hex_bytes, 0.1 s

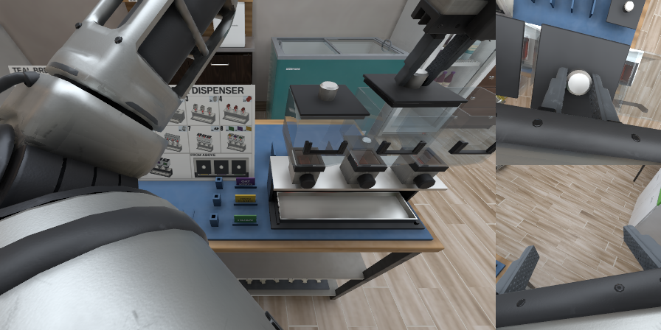R 516 49 -68, 80 53 29, 52 -36 -77, 110. L 272 120 316, 0 97 26, 100 0 0, 29. Base. Head 45 46. Camera 511, 0 72 70, 100 0 0

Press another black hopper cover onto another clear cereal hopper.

800800800800800800000800800800800800800D4C800800800800800
